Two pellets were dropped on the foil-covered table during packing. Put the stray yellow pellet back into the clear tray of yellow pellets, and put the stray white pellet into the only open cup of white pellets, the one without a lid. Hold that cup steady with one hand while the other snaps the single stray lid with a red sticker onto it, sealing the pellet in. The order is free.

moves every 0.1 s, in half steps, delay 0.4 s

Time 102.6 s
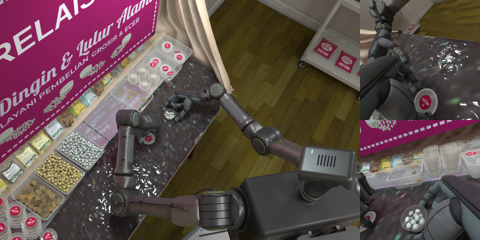C557 R552890503448564444427501568042t518515648i518597649m507552588r488548578l475547571e651849449 L527890469500600500415500447034t518481648i518409649m507448589r488452579l474454571e507866382

hold
hold
hold
hold
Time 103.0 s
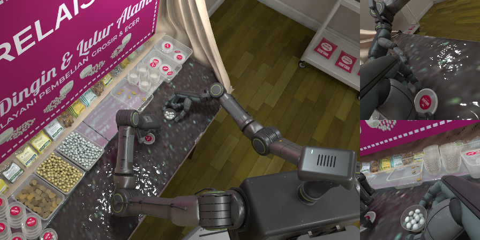C557 R552890503448564444427501568042t518515648i518597649m507552588r488548578l475547571e651849449 L527890469500600500415500447034t518481648i518409649m507448589r488452579l474454571e507866382

hold
L501500497
L501504497499500498500
L501508497
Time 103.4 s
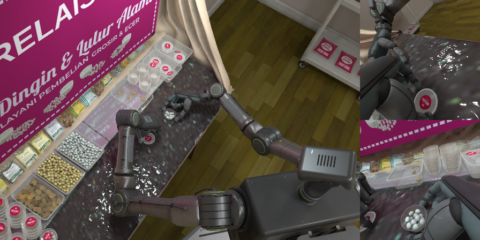C557 R552890503448564444427501568042t518515648i518597649m507552588r488548578l475547571e651849449 L527890469500600500415500447034t518481648i518409649m507448589r488452579l474454571e507866382

L502508499
L502508499
L502498499
Lt500499500i500499500
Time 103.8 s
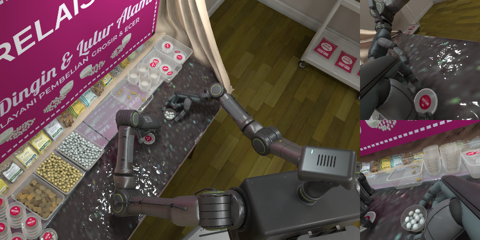C557 R552890503448564444427501568042t518515648i518597649m507552588r488548578l475547571e651849449 L527890469500600500415500447034t518481648i518409649m507448589r488452579l474454571e507866381

hold
hold
hold
hold
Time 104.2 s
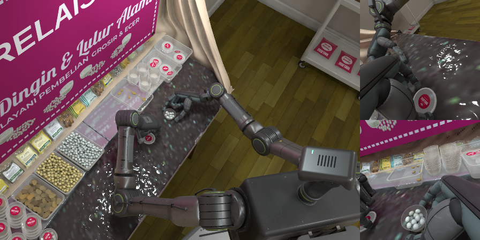C557 R552890503448564444427501568042t518515648i518597649m507552588r488548578l475547571e651849449 L527890469501600500415500447034t518481648i518409649m507448589r488452579l474454571e507866381

hold
hold
hold
hold
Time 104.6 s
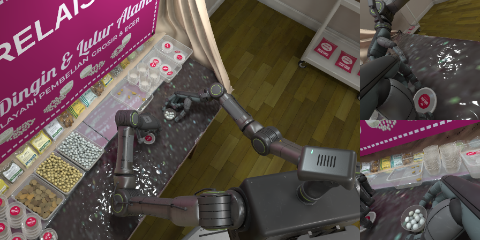C557 R552890503448564444427501568042t518515648i518597649m507552588r488548578l475547571e651849449 L527890469501600500415501447034t518481648i518408649m507448589r488452579l474454571e507866381

Lt500497500i500502500
Lt500495500i500504500
Li500504500
Lt500496500i500504500
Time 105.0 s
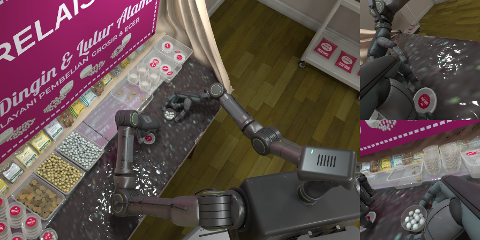C557 R552890503448564444427501568042t518515648i518597649m507552588r488548578l475547571e651849449 L527890469501600500415501447034t518480648i518409649m507448589r488452579l474454571e507866381

Lt500496500i500504500
Li500504500
Lt500496500i500504500
Lt500495500i500505500
hold
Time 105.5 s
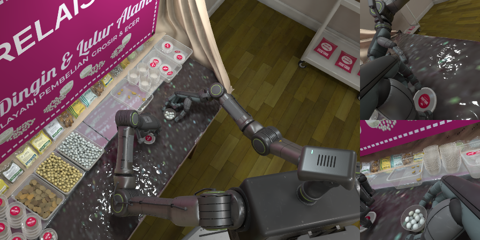C557 R552890503448564444427501568042t518515648i518597649m507552588r488548578l475547571e651849449 L527890469501600500415501447029t518477648i518412649m507448589r488452579l474454571e507866381

Lt500495500i500505500
Lt500495500i500501500
Lt500495500
Lt500496499i500505499m500500499r500500499l501500499
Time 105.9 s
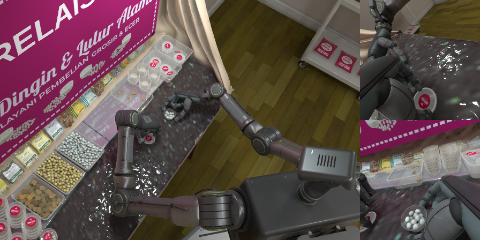C557 R552890503448564444427501568042t518515648i518597649m507552588r488548578l475547571e651849449 L527890469501600500415501447024t518474648i518416649m508448589r488452579l474454571e507866381

Lt501493498i501509498m500500497r500500497l501500497
Lt501492498i501510498m500500496r500500496
Lm500500496l501500497
Lm500500496r500500497l501499497
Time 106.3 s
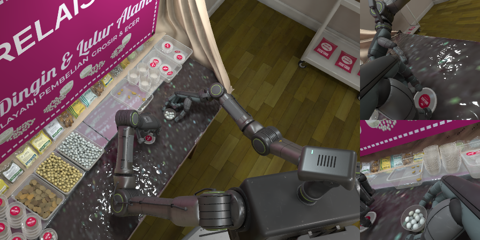C557 R552890503448564444427501568042t518515648i518597649m507552588r488548578l475547571e651849449 L527890469501600500415501447022t518472649i518415650m508448589r488452579l474454571e507866381

Lm500500496r500500497l501499497
hold
Lm500500496r500499497l500500497
hold
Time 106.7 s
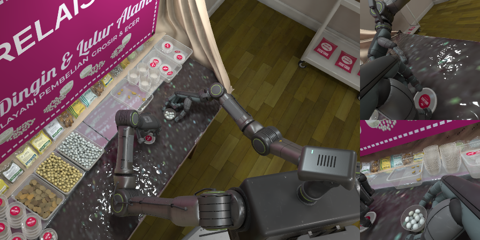C557 R552890503448564444427501568042t518515648i518597649m507552588r488548578l475547571e651849449 L527890469501600500415501447023t518473648i518416649m508448584r488452575l475453567e507866382

Lm500500496r500499497l500500497
Lm500500497r500499497l500499498
hold
Lm500499498r499499498l500499499
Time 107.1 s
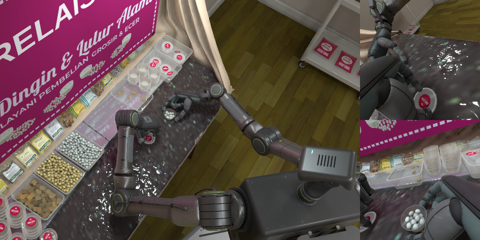C557 R552890503448564444427501568042t518515648i518597649m507552588r488548578l475547571e651849449 L527890469501600500415501447023t518473648i518416649m508448579r489452571l475453564e507866382

hold
Lm500498499r499499498l500499499
hold
hold
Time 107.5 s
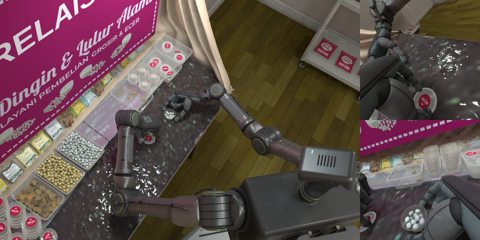C557 R552890503448564444427501568042t518515648i518597649m507552588r488548578l475547571e651849449 L527890469501600500415501447023t518473648i518416649m508448576r489451568l474452562e507866382

hold
hold
hold
hold
Rt500503500i500498500 L503478501
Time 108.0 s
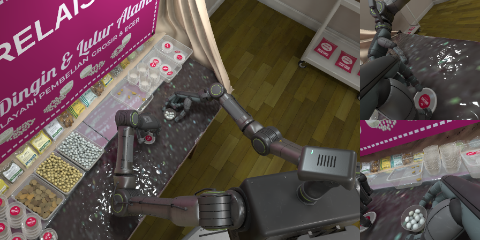C557 R552890503448564444427501568042t518515648i518597649m507552588r488548578l475547571e651849449 L527890469501600500415501447024t518473648i518416649m508446575r488450567l474451561e507866382

Rt500506500i500495500 L507454508498498501500
Rt500510500i500491500 L520436528501496502500
Rt500510500i500489500 L534434551501494502500t500494499i501507499r500499500
Rt500503500i500497500m500500499l500500499 L547440574501492502500t500496499i500505499m500501503r500500502l501501502
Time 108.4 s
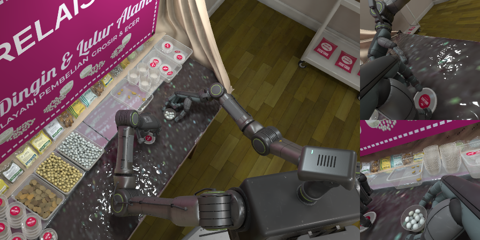C557 R552890503448564444427501568042t518515648i518597649m507552588r488548578l475547571e651849449 L527890469501600500415501447024t518473648i518416649m508446575r488450567l474451561e507866382

Rt500504499i500496499m500500497r500500497l500500497 L556448589498490501500m500501504r500500503l501501503
Rt500504499i500496499m500500496 L562454598498488501500m500501504r500501504l501501503
Rm500500496r500500496l501501497 L566458603501488502500m500501503l501501502
Rm500500496r500501497l501501497 L565462601501488502500
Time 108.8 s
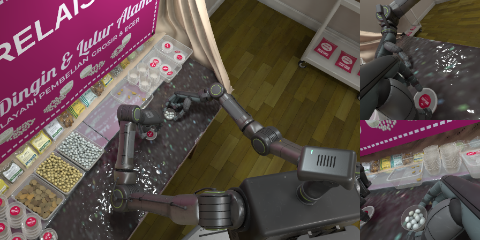C557 R552890503448564444427501568028t518524648i518588649m508552588r488548578l475547571e651849449 L530882474500600500416500446024t518473648i518416649m508446575r488450567l474451561e508863390

Rr500501497 L563468595503490501500t500493499i501506499
L550484575503492501500i501507499m500499499r500499499l500499499
Rm500500499l500500499 L533498549t500492499i501508499m500499498r500499498
L517506525t500491498i501509498m500499497r500499497l500499498
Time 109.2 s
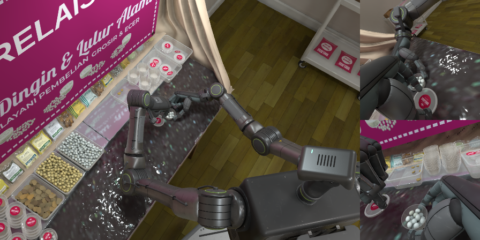C557 R552890503448564444427501568027t518525648i518587649m508552584r488548575l475547568e651849449 L539875490500600499420499441023t518473648i518416649m508448580r488451571l475452564e518860407

L508504510t500492499i501508499m500500497l500499498
Lt500495499i501505499m500500499r500500499l500500499
Lm500500502r500500501l501500501
Lr500501502l501501502
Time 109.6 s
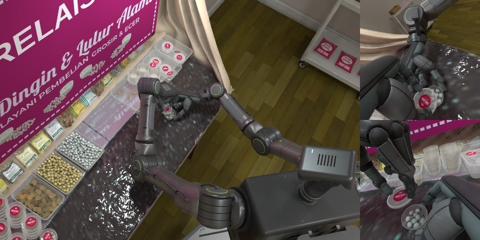C557 R552890503448564444427501568027t518525648i518587649m508552582r488549573l475548566e651849449 L546873502500600499422499437023t518473648i518416649m508447578r488450570l474451563e525858416

Lm500501503r500501503l501501503
hold
hold
hold
